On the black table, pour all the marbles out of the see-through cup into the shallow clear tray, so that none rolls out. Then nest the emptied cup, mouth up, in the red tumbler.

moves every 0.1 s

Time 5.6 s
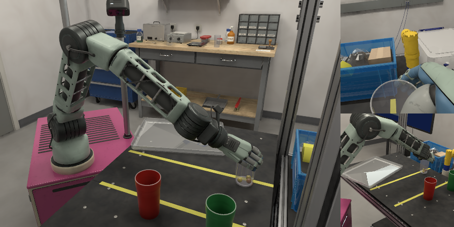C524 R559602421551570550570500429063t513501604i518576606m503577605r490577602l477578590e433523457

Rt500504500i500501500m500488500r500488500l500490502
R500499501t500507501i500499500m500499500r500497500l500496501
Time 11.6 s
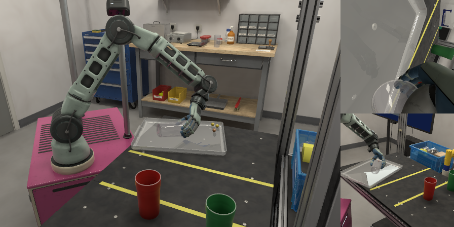C524 R511614488421560484536523410057t512505604i518574605m504575605r489574602l477571592e449522525

R498480496498505491500
R496472494497507487500
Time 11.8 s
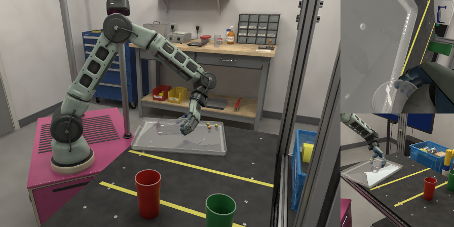C524 R511610487425564486535520408057t512505604i518574605m504575605r489574602l477571592e446520524

R494469490497508485500
R494470486497507484500
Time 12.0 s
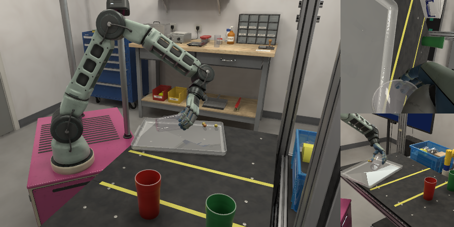C524 R510604485432572488531514406057t512505604i518574605m504575605r489574602l477571592e440516523

R493471483497508484500
R492472482497508484500
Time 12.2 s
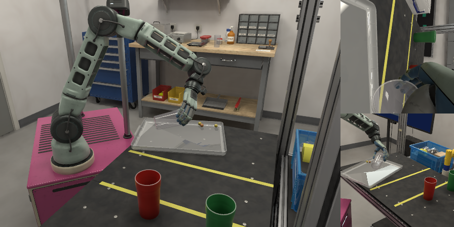C524 R509598481441580490527508404057t512505604i518574605m504575605r489574602l477571592e434512520

R491474479497508484500
R490476477496508484500
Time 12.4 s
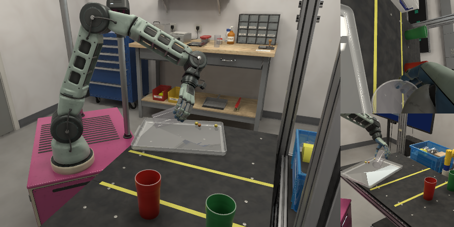C524 R508593477450586492521503402057t512505604i518574605m504575605r489574602l477571592e428510518

R491478476496508484500
R490479476497508484500
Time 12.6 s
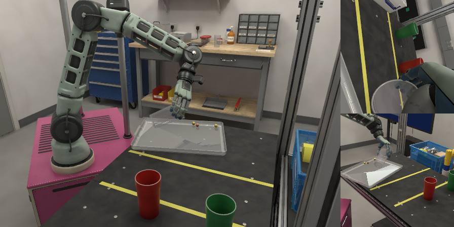C524 R506588471461592492515498401057t512505604i518574605m504575605r489574602l477571592e422507515

R490481475497508484500
R490482474497509483500
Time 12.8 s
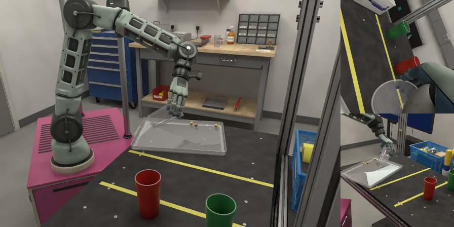C524 R505584466472596492509494401057t512505604i518574605m504575605r489574602l477571592e416505513

R489483473497509483500
R489483473496508484500
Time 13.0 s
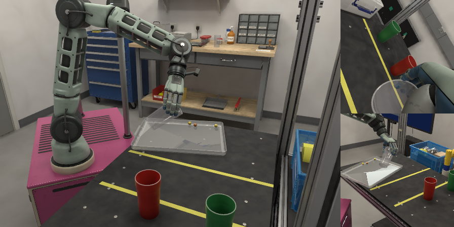C524 R503581460484598492501492400057t512505604i518574605m504575605r489574602l477571592e410504510

R489484473496508484500
R489486473497508484500
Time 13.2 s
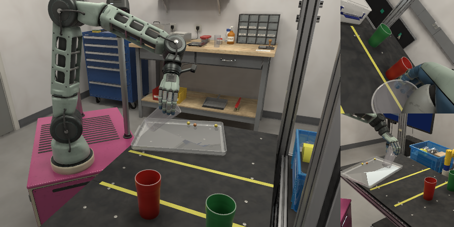C524 R501578455493599490495489401057t512505604i518574605m504575605r489574602l477571592e405503508

R489487473497508484500
R489488472497508484500
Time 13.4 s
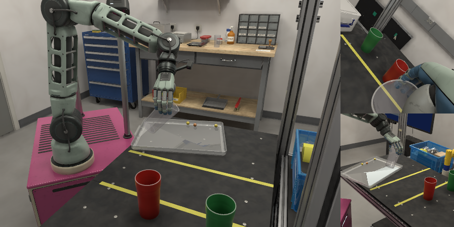C524 R499575448507599487486488402057t512505604i518574605m504575605r489574602l477571592e400502506

R489488472497508484500
R489488472496509484500
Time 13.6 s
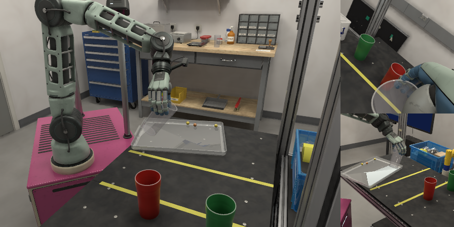C524 R497572441518597484479488403057t512505604i518574605m504575605r489574602l477571592e395502504

R489489472496509483500
R489491472497508484500t501527496m500491499r501496499
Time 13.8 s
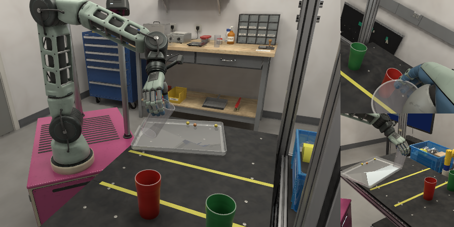C524 R495570435529594480471489405057t512505604i518574605m504575605r489574602l477571592e392502503

R489492471497508484500
R489493471496508484500
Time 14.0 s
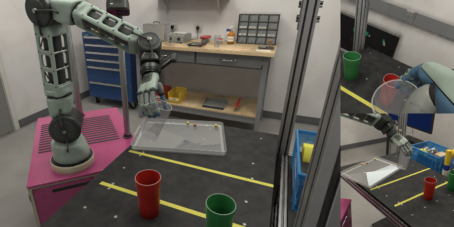C524 R493568428539589476464491407057t513505604i518574605m503575605r490574602l477571592e389502502

R489493472496508484500
R489494472497508484500
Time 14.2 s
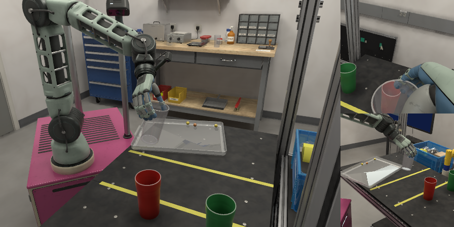C524 R491567421548583471457493410057t513505604i518574605m503575605r490574602l477571592e386502501

R491496474497508485500
R492497478498507487500
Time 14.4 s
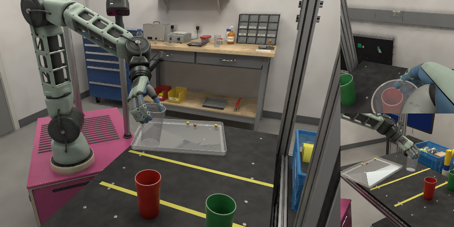C524 R489566415555576466451496413057t513505604i518574605m503575605r490574602l477571592e386502501

R494498485498505491500
R496499491498503495500
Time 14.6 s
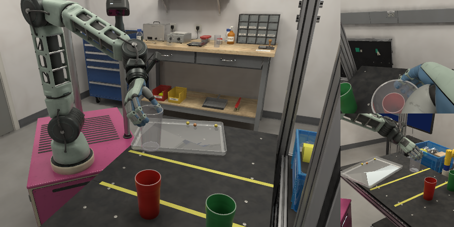C524 R488565411559572463448499415057t513505604i518574605m503575605r490574602l477571592e386502501

hold
R499499500500500499500
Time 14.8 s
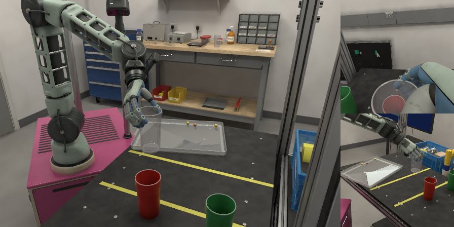C524 R487565410560570462447499415057t513505604i518574605m503575605r490574602l477571592e386502501

hold
hold
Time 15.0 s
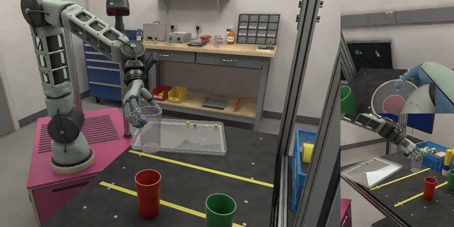C524 R487565410560570462447500415057t513505604i518574605m503575605r490574602l477571592e386502501

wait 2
R501499501
hold
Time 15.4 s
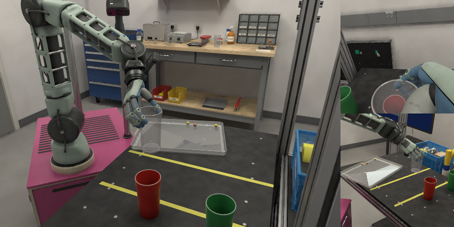C524 R487565410560570462447500415057t513505604i518574605m503575605r490574602l477571592e386502501

hold
hold
R500498491
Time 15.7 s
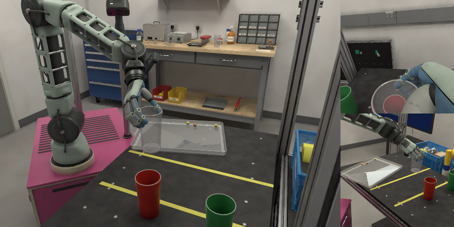C524 R487565410560570462447500415057t513505604i518574605m503575605r490574602l477571592e386502501

R500498480
R499499471
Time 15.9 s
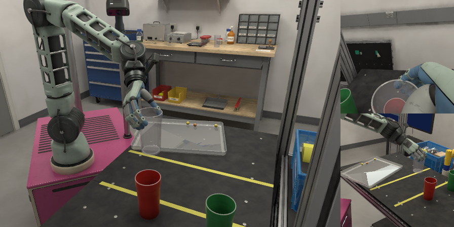C524 R488565406560570462447500415057t513505604i518574605m503575605r490574602l477571592e389502501

R499500465
R500502465
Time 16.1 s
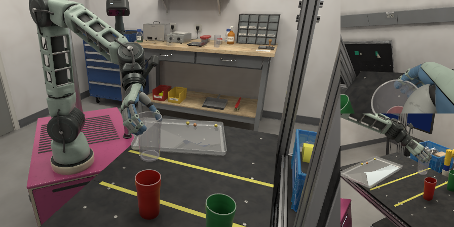C524 R487565398560570462447500415057t513505604i518574605m503575605r490574602l477571592e394502501

R500504468
R499508478499500500500e525503500
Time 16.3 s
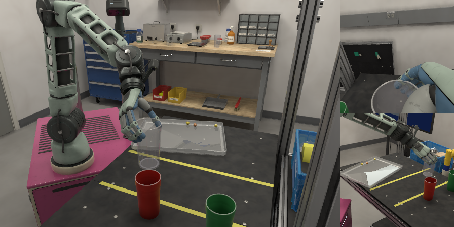C524 R487566392560570462447500415057t513505604i518574605m503575605r490574602l477571592e400502500

R499512486
R500514495
